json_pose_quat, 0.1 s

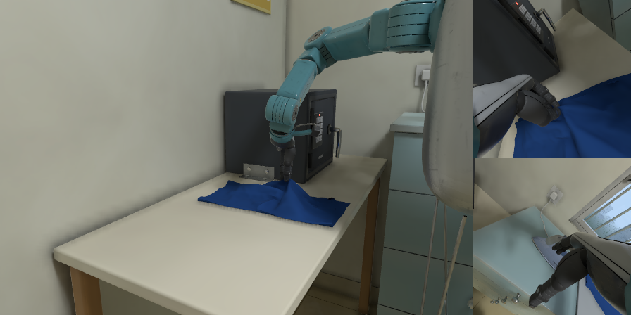R 403 76 1125, -1 0 -100, 100 0 -1, 96, tips 15 -12 123, 21 106 124, 4 106 125. L 120 531 815, -6 -2 -100, -93 -37 6, 0, tips 15 -41 122, 21 -55 124, 4 -55 124. Camera -757 176 1091, 84 50 -23, 51 -86 -1
{"right": {"position": [0.403, 0.076, 1.125], "rotation": [0.002, -0.707, -0.707, 0.002], "gripper": 0.096, "thumb": [0.015, -0.012, 0.123], "index": [0.021, 0.106, 0.124], "middle": [0.004, 0.106, 0.125]}, "left": {"position": [0.120, 0.531, 0.815], "rotation": [0.023, 0.827, -0.561, -0.019], "gripper": 0.000, "thumb": [0.015, -0.041, 0.122], "index": [0.021, -0.055, 0.124], "middle": [0.004, -0.055, 0.124]}}

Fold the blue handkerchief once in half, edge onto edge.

{"left": {"position": [0.129, 0.528, 0.798], "rotation": [0.017, 0.824, -0.566, -0.015], "thumb": [0.016, -0.044, 0.121], "index": [0.021, -0.052, 0.123], "middle": [0.004, -0.056, 0.124]}}
